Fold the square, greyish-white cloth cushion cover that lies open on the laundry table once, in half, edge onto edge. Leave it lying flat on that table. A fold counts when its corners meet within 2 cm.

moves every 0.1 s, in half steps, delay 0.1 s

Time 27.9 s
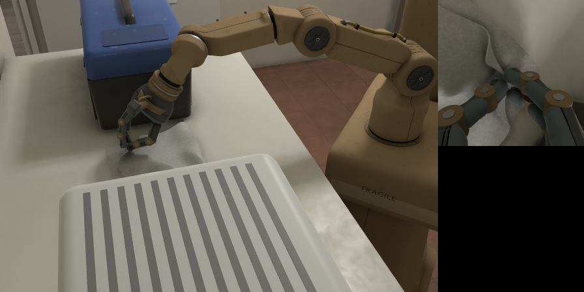C537 R454637435442581489424452544000t500490622i510503623m490504623e539588451

Rt500490500i500516499m500515500
Ri500512500
Rt500497500i500506500m500505500
hold
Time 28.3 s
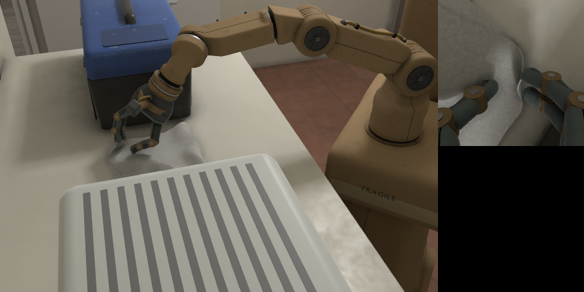C537 R454637435442581489424452544022t500481622i510517623m490517623e539588451

hold
hold
R500498500
hold
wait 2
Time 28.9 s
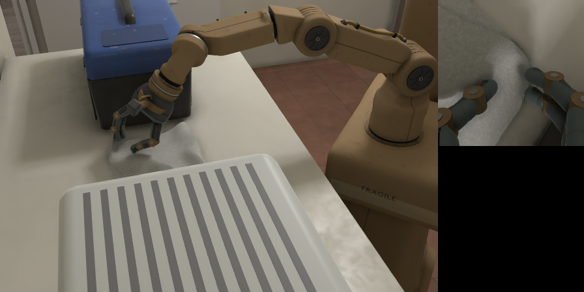C537 R454636435442581489424452544022t500481622i510518623m490518623e539588451

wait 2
R502486498
R505470497
R510454492498502498500
R518444481497504495500t500502500i500498500m500498500
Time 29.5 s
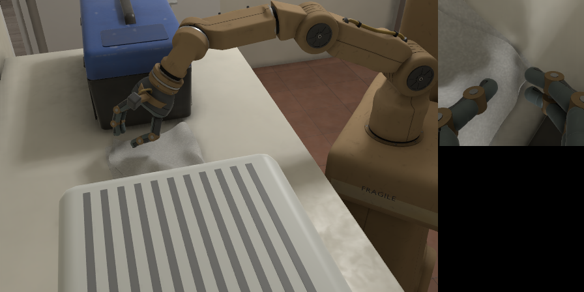C537 R455630435443581489424452545022t500481622i510518623m490518623e540586451

R530442461494506491500t500506498i500495499m500495499
R539450442488510488500t500501500i500498500m500499500
R546468429485512485500t500508497i500494498m500494498
R550482420485512485500t500516493i500487495m500488495
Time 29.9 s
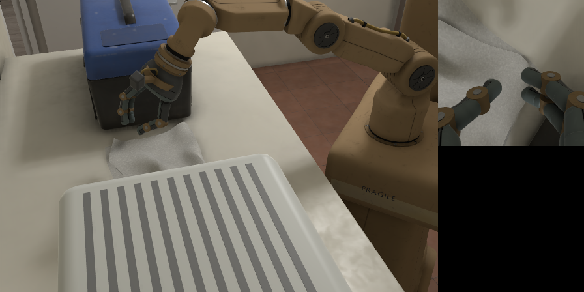C537 R463619423449585487424463553016t500485621i510515622m490515622e541585446

R550494418486512487500t500501500i500498500m500498500
R550502418488512488500t500493503i500504502m500504502
R550504418490510490500t500489505
R548506416489510492500
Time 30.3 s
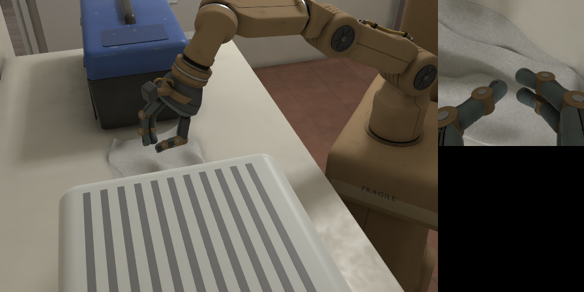C537 R474619405454587483427474563013t500486621i510513623m490513622e546583438

R548508417491510494500
R548510417492510499500
R546512417492510500500i500501500
R546512419492510500500
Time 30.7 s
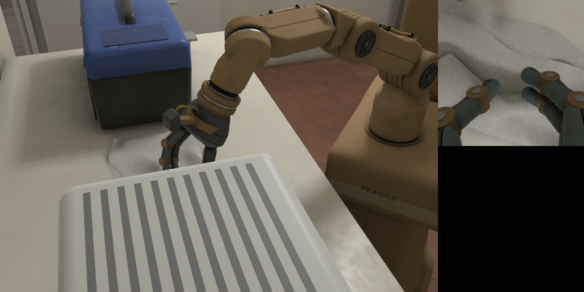C537 R485621386454587482432479570017t500484622i510515623m490515623e552583429

R540510430492508500500
R528508448494506501500
R513504472
R503502493
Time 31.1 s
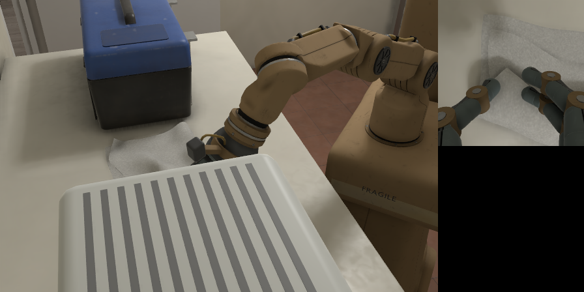C537 R492623375452586481436481574018t500484622i510516623m490515623e554586423

hold
hold
R498500500
hold
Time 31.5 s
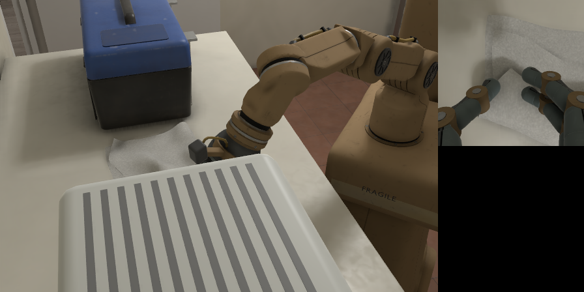C537 R492623374453586481436481574018t500484622i510516623m490515623e555586423

R498506502
R497516504500500498500
R499526506503500496500
R499534506503502494500
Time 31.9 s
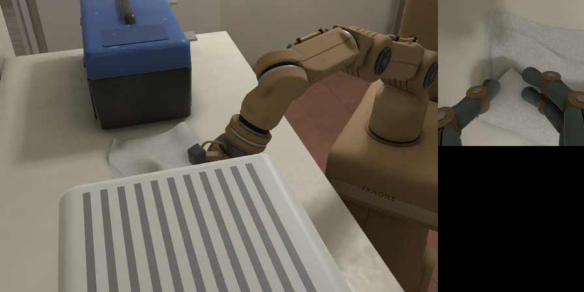C537 R492626375454587482436481574018t500484622i510516623m490515623e555586423

R499538506501502494500
R499540506503500494500
R499536506503500496500
R497528504501500496500
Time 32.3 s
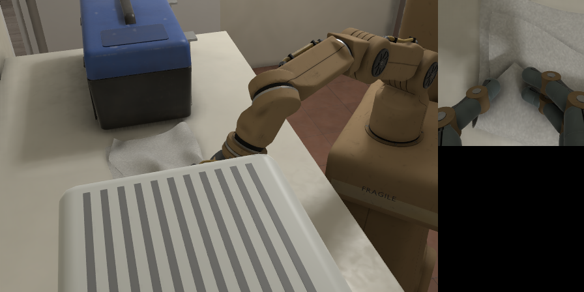C537 R492635376457589484436482574018t500484622i510516623m490515623e554587423

R502516502501502496500
R509506504503502494500
R518502503504500491500
R526500503506500489500
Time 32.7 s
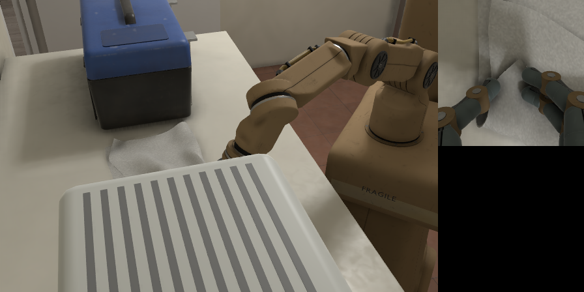C537 R494637377461591486435484575018t500484622i510516623m490515623e553588423

R530500504507502487500
R530502504507502487500
R530502504507502485500
R532502504507502485500
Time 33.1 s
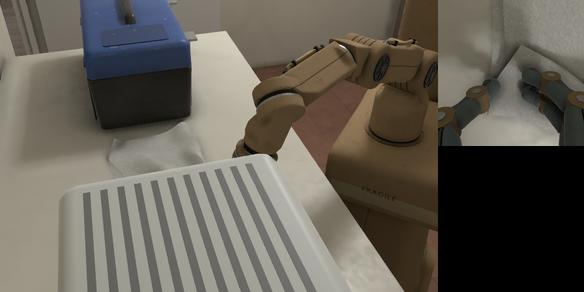C537 R501637377470595491435487575018t500484622i510516623m490515623e554590421

R532502504505502487500
R531502506507502485500
R528500505507502487500
R520502504504502491500
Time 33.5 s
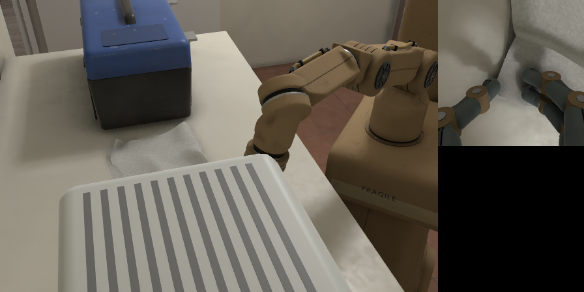C537 R507637378478598495435489575018t500484622i510516623m490515623e554591420

R512502502503500493500
R506502501501500496500
hold
hold
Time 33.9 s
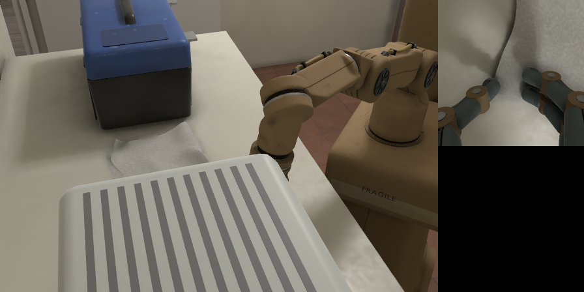C537 R510638378482598497435491575018t500484622i510516623m490515623e554593419

hold
hold
R498500502
R497500504
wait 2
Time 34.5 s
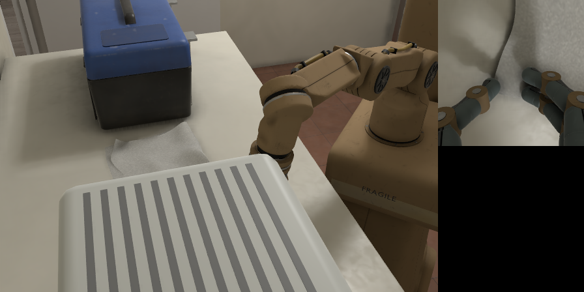C537 R510637379482598497435491575018t500484622i510516623m490515623e554592420

hold
R498484502498500502500
R495466507495500505500
R479448525490502512500
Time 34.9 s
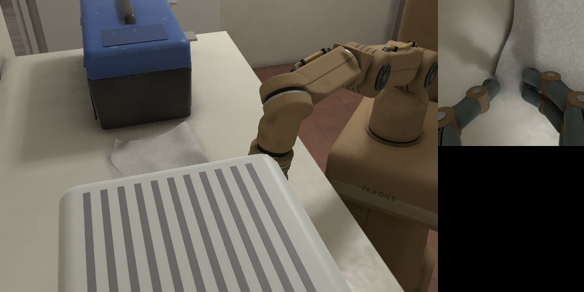C537 R509635379481598495435491575018t500484622i510516623m490515623e555588421

R460436541486506518500
R445448557486508520500
R435468565486508518500
R430484570489508516500
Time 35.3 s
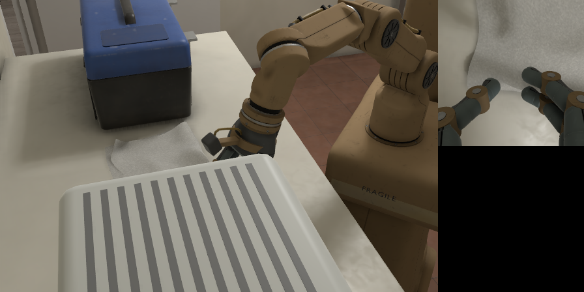C537 R500624389468594487439491579018t500484622i510516623m490515623e557573433

R427494572493508515500
R427504572493508515500
R427512572493508517500
R427516572495508517500
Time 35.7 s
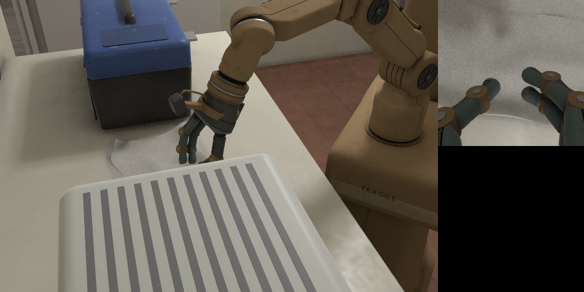C537 R484623404457589482445491583018t500484622i510516623m490515623e554571441

R428520570495508515500
R430526570495508515500
R432530569497508516500
R442528558497506514500
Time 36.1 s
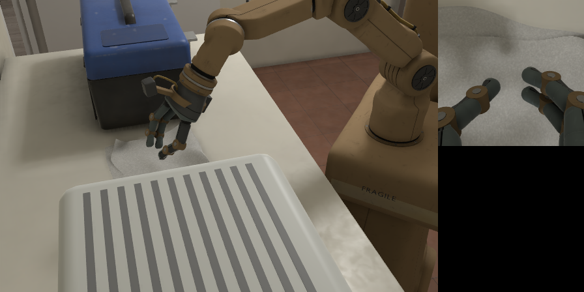C537 R468628420447582481451489587018t500484622i510516623m490515623e548575448

R453524542498504512500
R465522526498504510500
R469522514499502508500
R470520509499502506500
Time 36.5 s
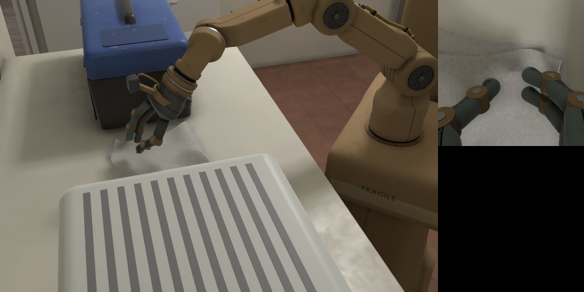C537 R459633429440577481455487588018t500484622i510516623m490515623e543580451

R470520509499502508500
R470518509499502508500
R470516511499502508500
R470514511499502508500
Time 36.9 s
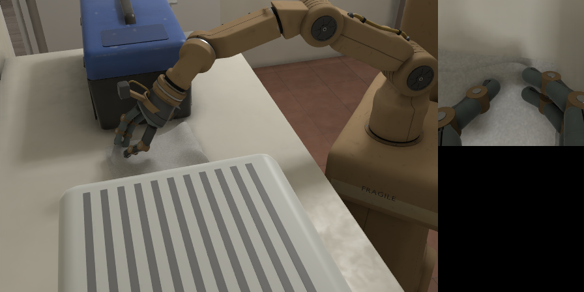C537 R452637431436574481457486589018t500484622i510516623m490515623e540586451

R470512509499502508500
R474510507499500508500
R482506507499500506500
R491502502
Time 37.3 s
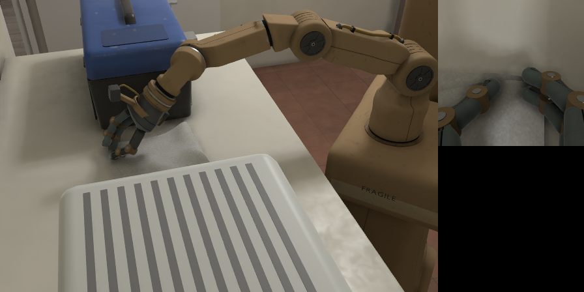C537 R446639433432570480458485590018t500484622i510516623m490515623e537592452

hold
hold
hold
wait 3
R498500498
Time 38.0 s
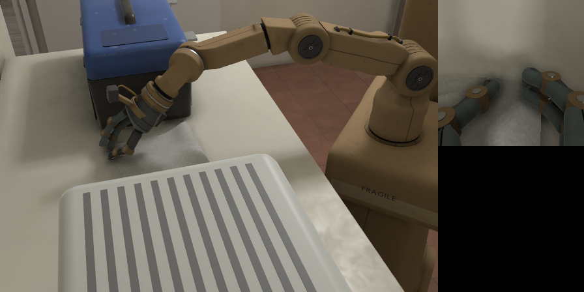C537 R445639433431570480459485590018t500484622i510516623m490515623e537592452

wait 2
R500500500
R500498500t500497500i500503500m500503500
R502490500
R504482499
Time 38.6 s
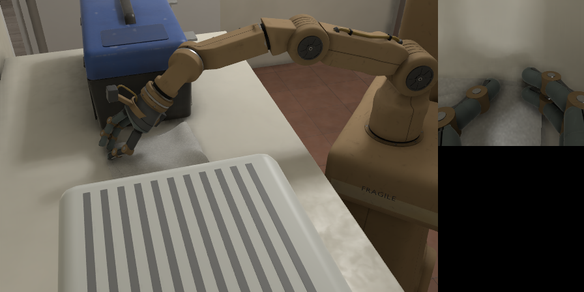C537 R445639433431570480459485590020t500482622i510517623m490516623e537592452

R514468499t500493500i500507500m500507500
R525454497t500491500i500509500m500509500
R533452496
R538458495
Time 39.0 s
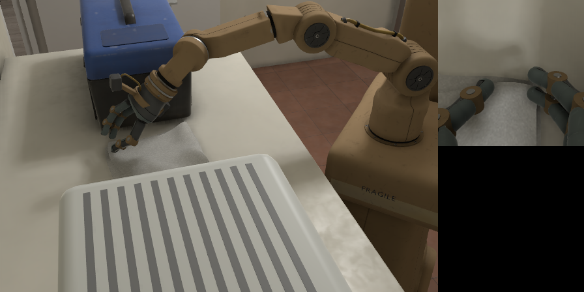C537 R449631433431570480459484590034t500475622i510524623m490523623e542582452

R533466496i500502500
R525474497
R515488497
R504498499
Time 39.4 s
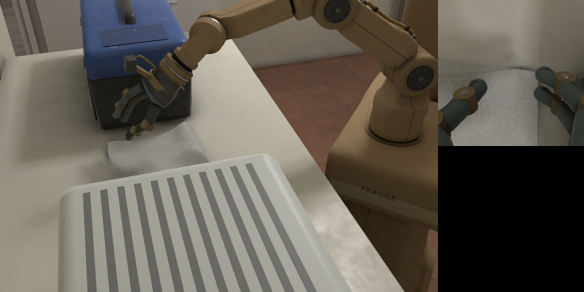C537 R456624432431569480459484590040t500472622i510527623m490526623e547575452

hold
hold
R517496485501500494500t500497500i500503500m500503500
R536492470503500486500t500492500i500508500m500509500
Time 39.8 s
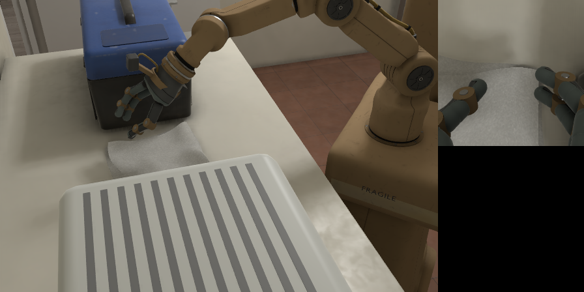C537 R457624432432570480459485590040t500472622i510527623m490527623e548574452

R555490455504498478500t500491500i500510500m500510500
R570492444505498474500
R575494437507498473500t500496500
R577496435508500471500
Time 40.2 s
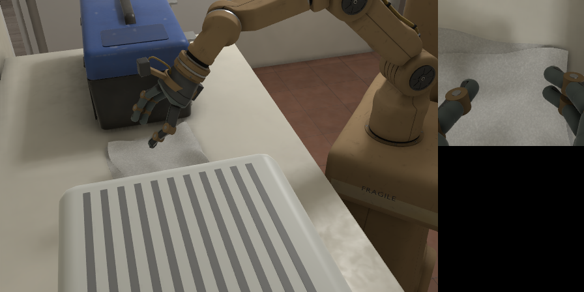C537 R470622421444581482456488589058t500464622i510536623m490536623e553570447

R577498435505500472500
R576502433505500472500
R576506433507500473500
R575508437507500475500
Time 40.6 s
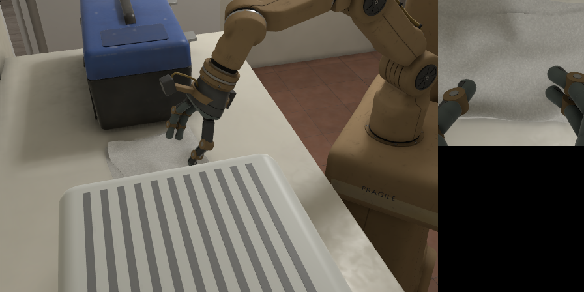C537 R487622407461591487455493589060t500463622i510537623m490537623e556570440

R563510447504500480500
R549510456503500484500
R535508468503500486500
R524506478502500490500
